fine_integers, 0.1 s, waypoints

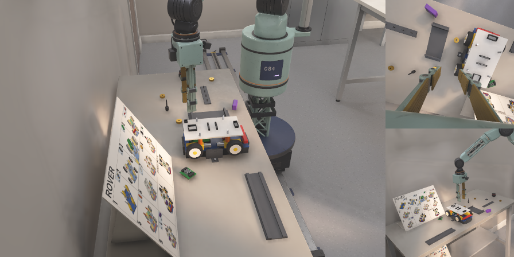R 751 -505 141, 1 0 -100, 99 17 1, 60. Base. Camera 1847 -574 798, -81 6 -58, 9 100 -3
75052,-50500,14095,20167,23996,154,6045,0,0,0

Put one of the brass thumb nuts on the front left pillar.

70219,-53591,9430,19424,24724,-32,4654,-57,-10,-2
